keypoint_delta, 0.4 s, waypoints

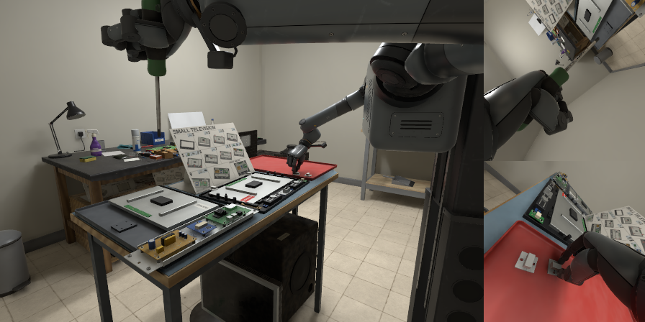R 268 345 1308, -17 98 3, -77 -11 -63, 0, tips 16 34 124, 24 58 125, 6 44 69, -13 41 61. L -192 -84 396, -99 12 -12, 10 -13 -99, 0, tips 23 -36 94, 25 -44 66, 6 -38 66, -13 -38 60. Base. Camera 370, 0 22 98, 100 1 0

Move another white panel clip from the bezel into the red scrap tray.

R500501500508501506493499494t500493500i500506500m500500503r500500503 L500500500500500501500500501t500499500i500499498m500501494r500500500 B500500500
